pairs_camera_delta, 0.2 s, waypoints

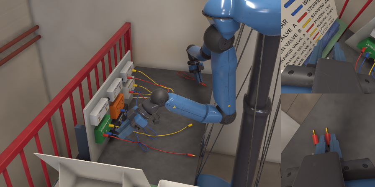R 407 -85 2220, 25 95 18, -84 31 -45, 12. L -81 167 1346, -70 67 23, -21 -51 83, 28. Base. Camera 1157, -3 -85 -53

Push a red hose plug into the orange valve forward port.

R: position x=+66 y=-32 z=-57 rotation rx=+3.6 ry=-4.7 rz=-3.1 grip=-12 | L: position x=+0 y=+1 z=+0 rotation rx=+0.2 ry=+0.2 rz=-0.1 | base forward=+0 left=+0 turn_left=+0.0
